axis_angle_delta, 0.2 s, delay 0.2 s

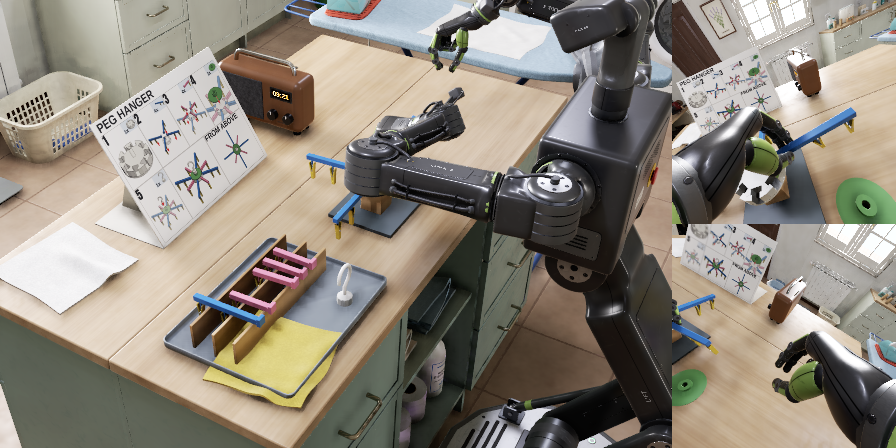R 486 -379 221, 0 26 -97, 99 12 3, 15, tips 15 31 125, 24 62 125, 6 62 125, -10 41 66, -21 39 59. L 490 -107 129, 26 -30 -92, -96 -6 -26, 6, tips 15 -36 124, 24 -57 125, 7 -57 125, -10 -42 56, -22 -42 51. Base. Camera -228 1393 1162, 40 -69 -60, -87 -50 0

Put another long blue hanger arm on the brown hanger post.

right position: 0.0 0.0 0.0; rotation: -0.95 -0.31 0.00 0.1; gripper: 1.6; thumb: 0.0 0.0 0.0; index: 0.0 0.0 0.0; middle: 0.0 0.0 0.0; ring: 0.0 0.0 0.0; little: 0.0 0.0 0.0
left position: 0.1 0.3 -0.3; rotation: -0.86 -0.52 0.01 0.6; gripper: 0.0; thumb: 0.4 -2.7 -1.1; index: -0.3 1.4 -0.6; middle: -0.1 1.4 -0.7; ring: 0.0 0.0 0.0; little: 0.0 0.0 -0.1
base: 0.0 0.0 0.0
